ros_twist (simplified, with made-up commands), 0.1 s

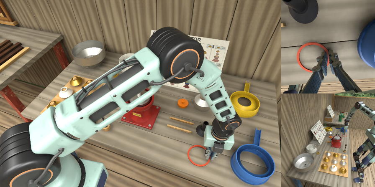R 329 -443 8, 0 -1 -100, 0 -100 1, 7. Base. Camera -82 -286 815, 65 20 -73, 22 -97 -7

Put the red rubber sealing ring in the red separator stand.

twist: {linear: {x: 0.011, y: 0.009, z: 0.099}, angular: {x: 0.00, y: 0.00, z: 0.00}}
gripper: {position: 0.000}
cmd_vel: {linear: {x: 0.000, y: 0.000}, angular: {z: 0.00}}
